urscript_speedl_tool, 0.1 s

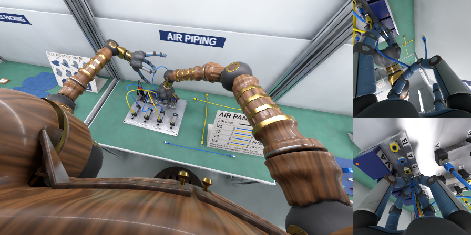R -112 796 636, -25 96 11, -96 -23 -17, 8, tips 0 -14 177, 15 1 178, 1 13 178, -14 0 177. L -146 564 716, 80 60 8, -22 16 96, 0, tips 0 8 163, 115 1 177, -1 -9 164, -116 0 177. Base. Camera 871, 0 86 50, 100 0 0

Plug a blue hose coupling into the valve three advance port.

speedl(in_tool([0.000, 0.000, 0.000, 0.00, 0.00, 0.00]), a=5) # right
rq_move(244) # right
set_thumb([0.000, -0.028, 0.012]) # right
set_index([0.041, 0.000, 0.016]) # right
set_middle([0.000, 0.041, 0.016]) # right
set_ring([-0.038, 0.000, 0.017]) # right
speedl(in_tool([0.000, 0.000, 0.000, 0.00, 0.00, 0.00]), a=5) # left
rq_move(255) # left
set_thumb([0.000, 0.000, 0.000]) # left
set_index([0.000, 0.000, 0.000]) # left
set_middle([0.000, 0.000, 0.000]) # left
set_ring([0.000, 0.000, 0.000]) # left
set_base([0.000, 0.000, 0.00])
